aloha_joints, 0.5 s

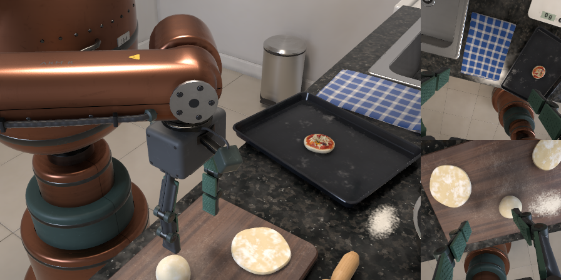R joints 84 59 -74 87 -85 87 -135, 592 -199 99, 0 1 -100, 0 -100 -1, 80. L joints 118 11 101 78 72 103 113, 631 453 320, 0 0 -100, 0 -100 0, 138. Torso joints 372. Camera 895 -557 585, -49 65 -59, 80 60 -1
[2.058, 0.195, 1.770, 1.366, 1.249, 1.794, 1.964, 1.00, 1.471, 1.037, -1.283, 1.513, -1.491, 1.519, -2.358, 0.58, 0.372]

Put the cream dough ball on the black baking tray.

[2.057, 0.195, 1.770, 1.367, 1.249, 1.793, 1.963, 1.00, 1.416, 1.113, -1.282, 1.524, -1.502, 1.491, -2.435, 0.58, 0.372]
